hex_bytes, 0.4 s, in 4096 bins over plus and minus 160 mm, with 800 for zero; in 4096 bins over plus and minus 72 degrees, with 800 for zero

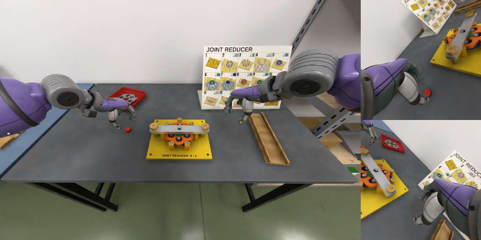R 198 298 322, 0 100 0, -37 0 93, 45, tips 14 17 124, 24 77 126, 6 77 125, -10 40 66. L -228 359 347, 0 100 0, -53 0 -84, 45, tips 15 -17 124, 24 -77 125, 6 -77 125, -10 -40 66. Base. Head 0 45. Camera 418, 0 71 71, 100 0 0

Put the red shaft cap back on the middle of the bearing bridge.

6FE7B37FE7F97FA5E18758008008008008008008008008008008008007CD80382B8058007D7878800800800800800800800800800800800800800800800800800
